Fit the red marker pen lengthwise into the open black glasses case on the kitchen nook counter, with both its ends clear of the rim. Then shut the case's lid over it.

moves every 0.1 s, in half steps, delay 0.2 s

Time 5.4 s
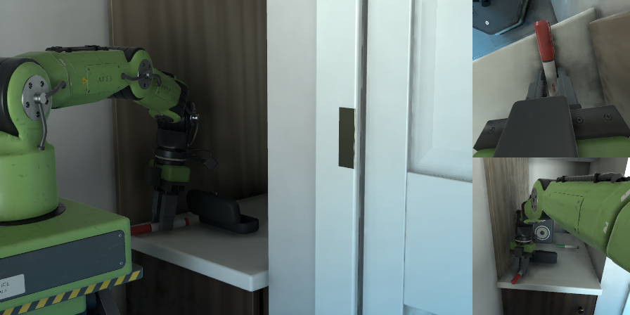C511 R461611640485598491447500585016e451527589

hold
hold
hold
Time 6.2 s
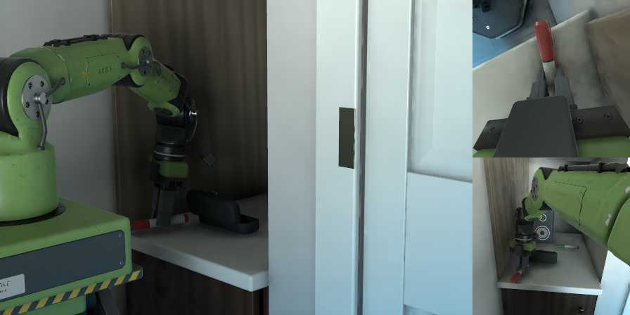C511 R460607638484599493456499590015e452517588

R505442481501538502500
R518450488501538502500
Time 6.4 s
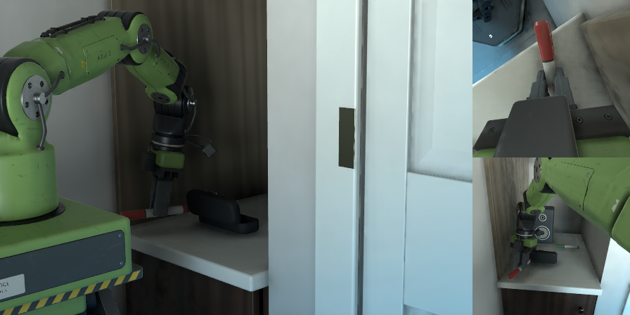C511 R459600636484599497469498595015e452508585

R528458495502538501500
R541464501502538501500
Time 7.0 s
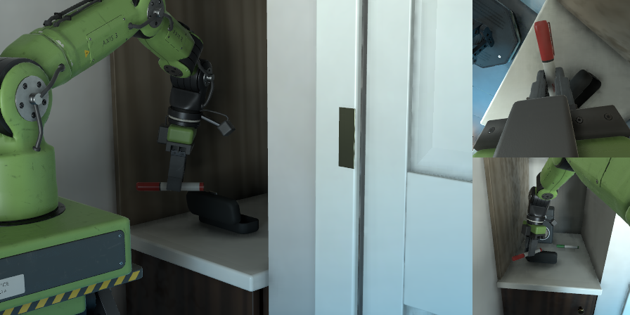C511 R471589636483598506511496599015e460501579

R556486507502540499500
R552492506502540499500
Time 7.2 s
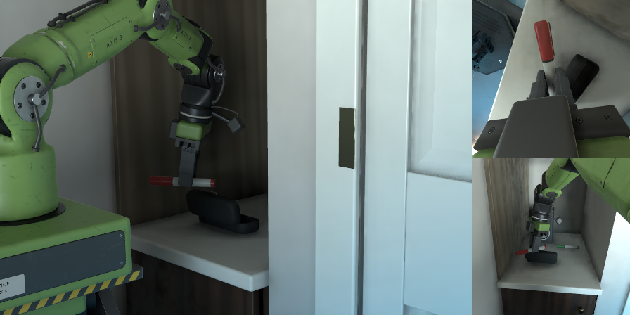C511 R478587638484598509525495597015e462502578

R552496506502538499500
R550500506502538499500
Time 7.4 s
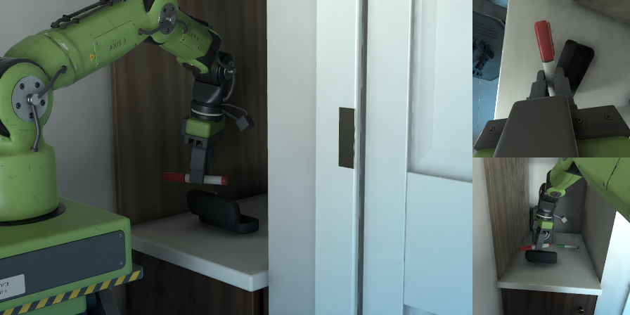C511 R482586638486598511536494593015e464503578

R548504505502538499500
R546508505502538499500
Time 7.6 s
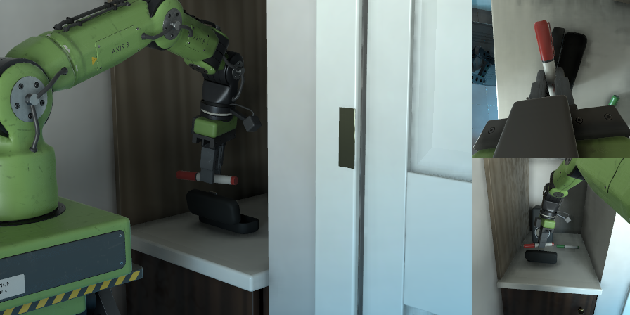C511 R487586639488598514549494587015e466505577

R545508504502534499500
R535508501502528499500
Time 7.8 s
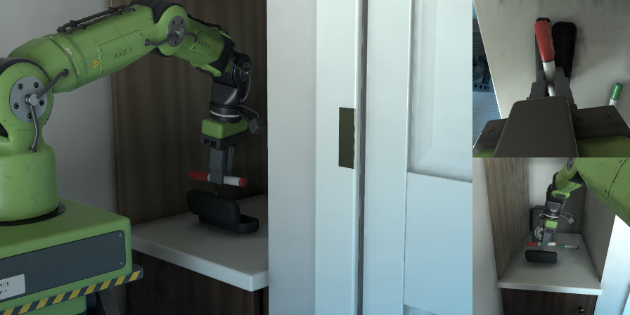C511 R494587640491598517563493577015e468509577

R521504500502518499500
R511500499501510498500
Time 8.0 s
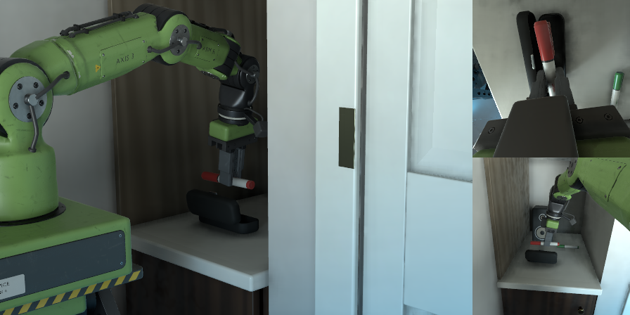C511 R498589640493598518571492570015e469512577

R502498499
hold
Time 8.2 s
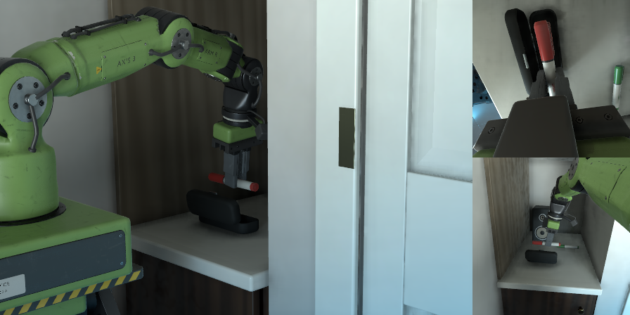C511 R499589641494598519574491567015e469512577

hold
R495512503
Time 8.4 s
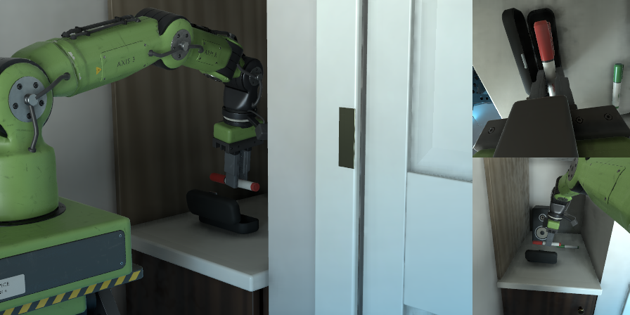C511 R499589641495598519574491567015e469512577

R490528508
R484548512
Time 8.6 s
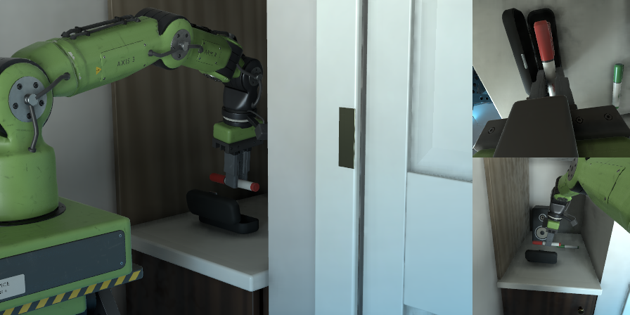C511 R499590641495598519574491567015e469513577

R484556514
R487556511
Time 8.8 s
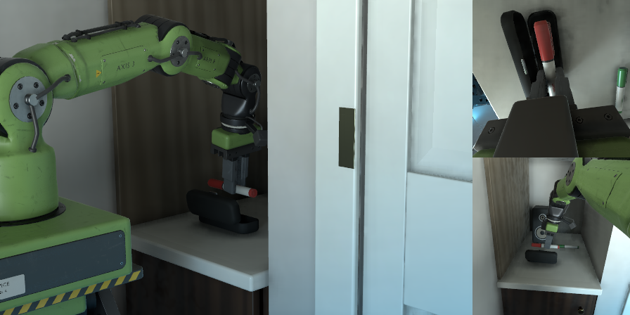C511 R498593642495598519574492567015e469515578

R492546508
R497536503502502499500
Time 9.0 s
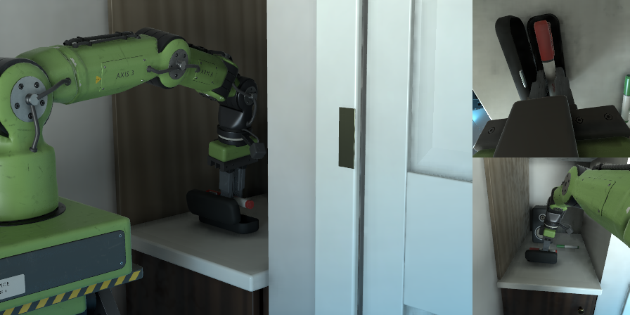C511 R496600644494598518574492567015e468521580

R500528500
R502522499
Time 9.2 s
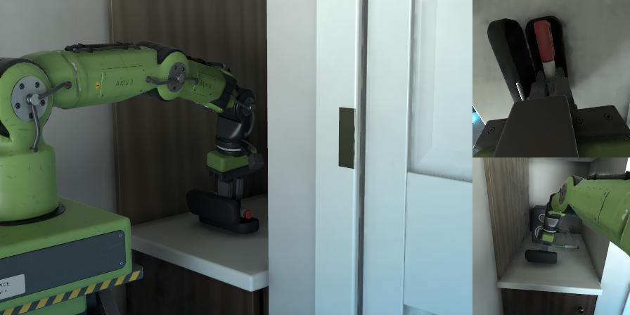C511 R496605644495598518574492567015e467526581

R502520499500500500515e493544504
R500512500500500500504
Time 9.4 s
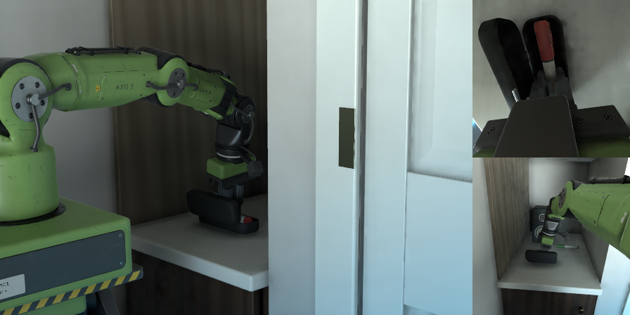C511 R496609645495598519575491566015e466530581

hold
hold
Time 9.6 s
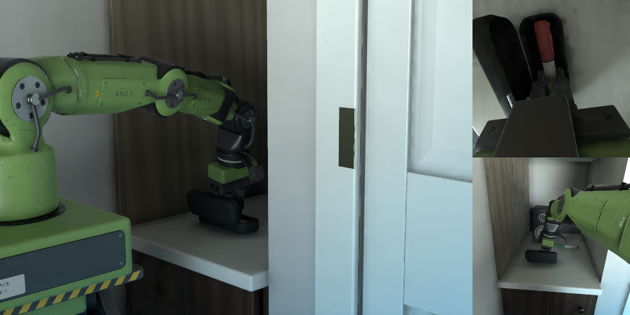C511 R496610645495598519575491566015e466532581

R499500498
hold
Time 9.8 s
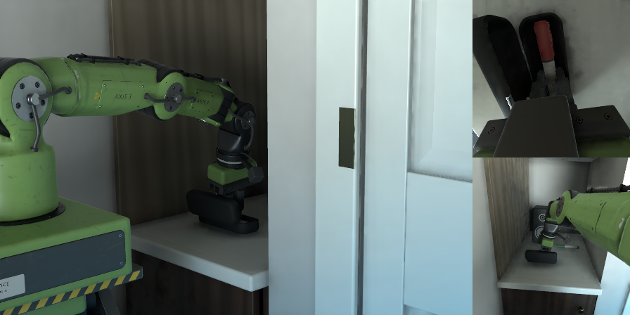C511 R496610645495598519575491566019e465534581

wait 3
R497482497
R495460495500498500505
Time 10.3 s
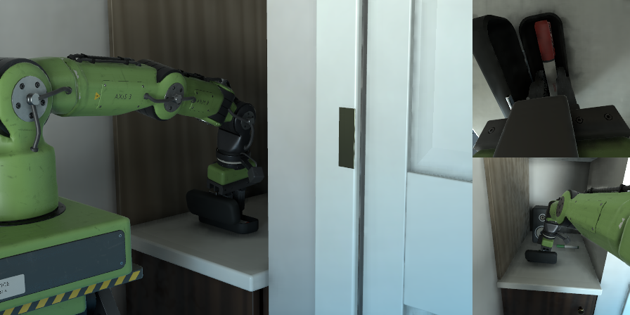C511 R496610645495598519575491566019e465534581

R496428493
R491410489500500500507
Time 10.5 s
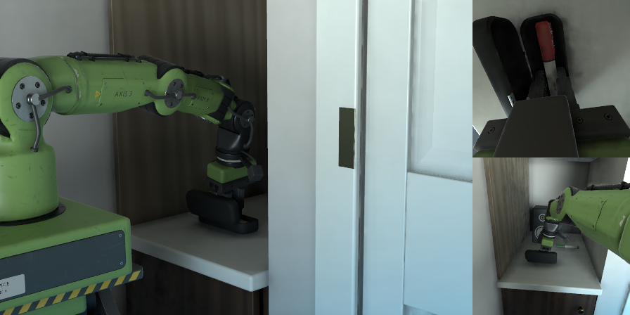C511 R496608645495598519574491566019e466532581

R483414485502500499500
R474436482505500495512
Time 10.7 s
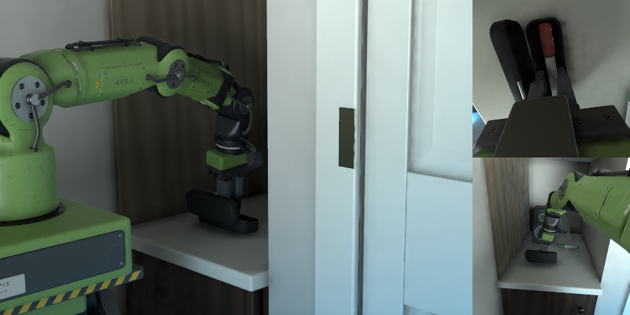C511 R495600644495598519574491567026e467524581

R454470479509500490500
R440498475513500485505
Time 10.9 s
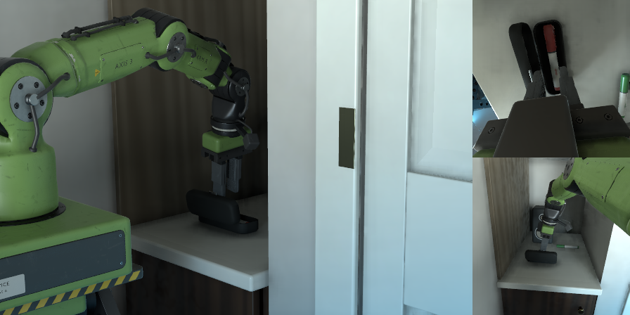C511 R492591642497598521574488566039e467507577

R440510475513500485500e494444478
R454508479509500490500e496466484
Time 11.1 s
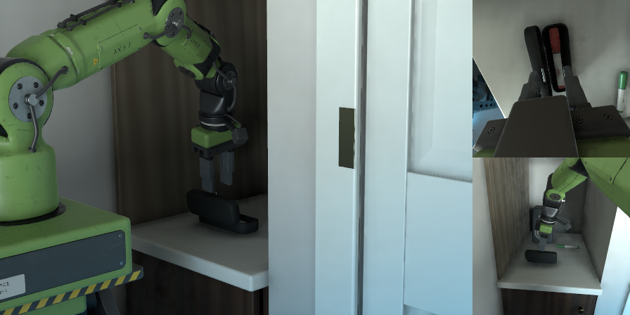C511 R486591640502597526573481565044e466498574

R475504487505500495500
hold
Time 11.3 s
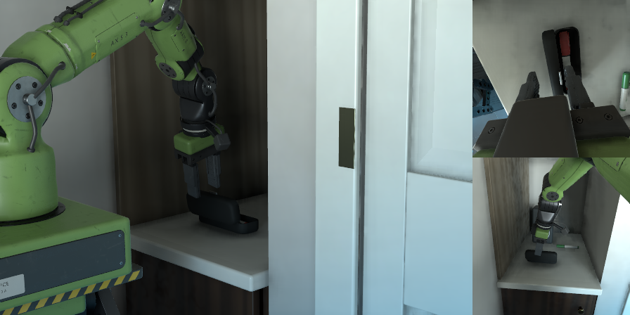C511 R481592638506595530572475564044e465495572

R499498498
hold
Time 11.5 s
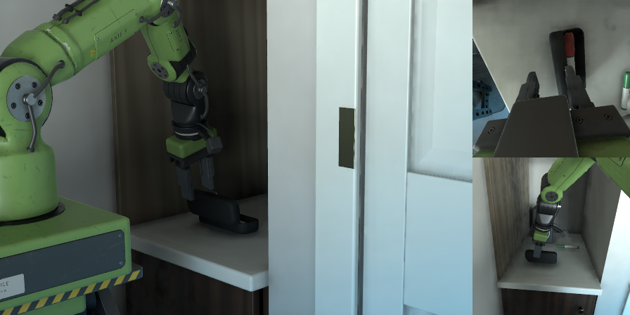C511 R480592637507595530572474564044e465494572

hold
R501504498
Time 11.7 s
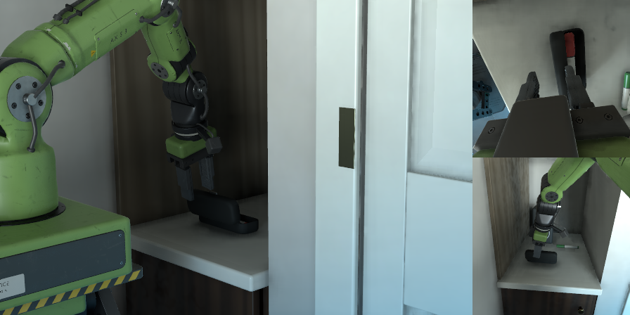C511 R480592638507595530572474564044e465494572

R500512500
R500510500501500498500
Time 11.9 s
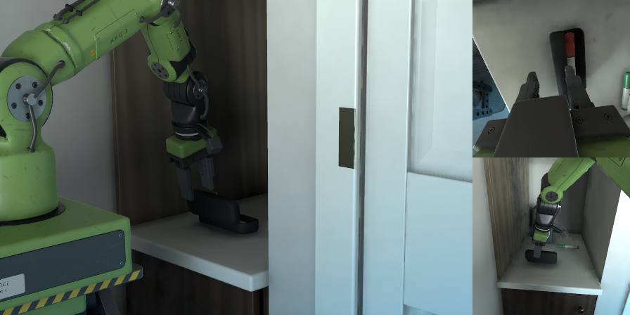C511 R480592638507595530572474564044e465494572

R500504500
R509502505
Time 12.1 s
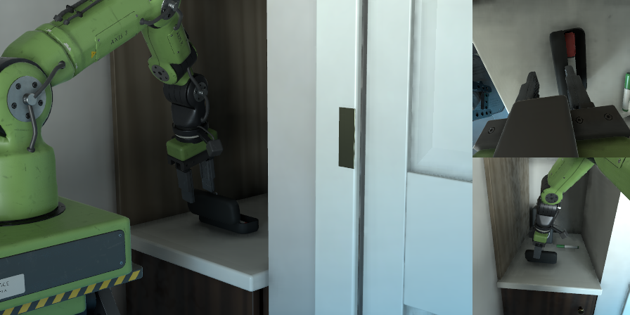C511 R480594638507595531572474564044e465495573

R517498513
R524500519
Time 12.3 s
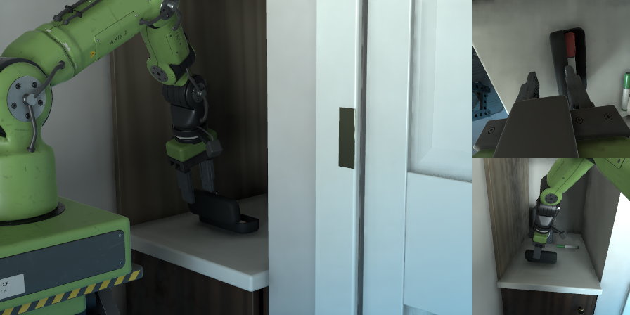C511 R481594638508595531572473564044e465495573

R526502520
R524506519
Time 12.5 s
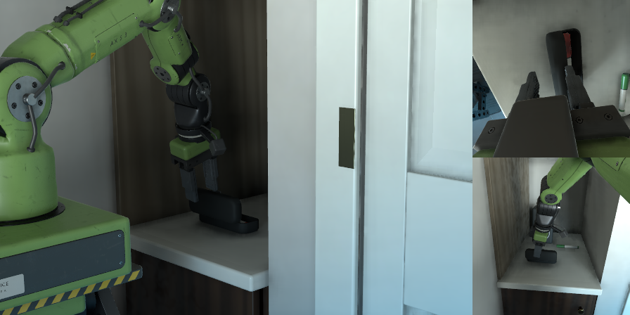C511 R483593640508595531572473564044e465496574

R522508518
R527500522
